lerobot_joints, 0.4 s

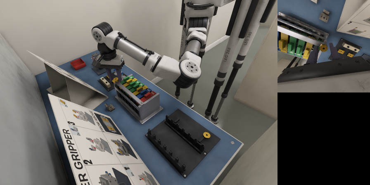R joints -34 78 65 103 -82 -116 80, 726 -103 132, 1 1 -100, 58 -82 0, 37. Torso joints 628. Base. Camera 940 423 535, -39 -62 -68, -77 62 -12
{"j1.pos": -34.3, "j2.pos": 78.3, "j3.pos": 65.4, "j4.pos": 103.0, "j5.pos": -82.4, "j6.pos": -116.3, "j7.pos": 80.5, "grip.pos": 34, "t1.pos": 627.7, "forward.pos": 0.0, "left.pos": 0.0, "turn_left.pos": 0.0}

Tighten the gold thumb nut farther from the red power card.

{"j1.pos": -34.2, "j2.pos": 78.5, "j3.pos": 65.6, "j4.pos": 102.7, "j5.pos": -82.6, "j6.pos": -116.4, "j7.pos": 51.0, "grip.pos": 34, "t1.pos": 627.7, "forward.pos": -0.2, "left.pos": -0.1, "turn_left.pos": 0.0}
